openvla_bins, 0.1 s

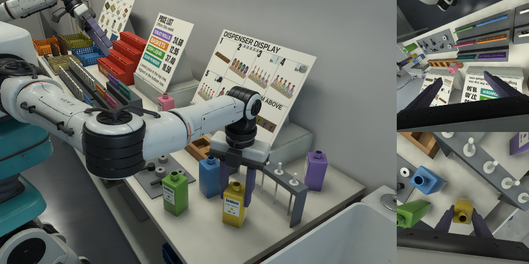R 93 162 794, 0 86 51, 89 23 -39, 49. L -355 -326 1245, 60 78 20, -32 0 95, 128. Base. Camera 1445, 0 -86 -51

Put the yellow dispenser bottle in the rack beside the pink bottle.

128 123 125 128 128 128 78 128 128 128 128 128 128 255 128 128 128
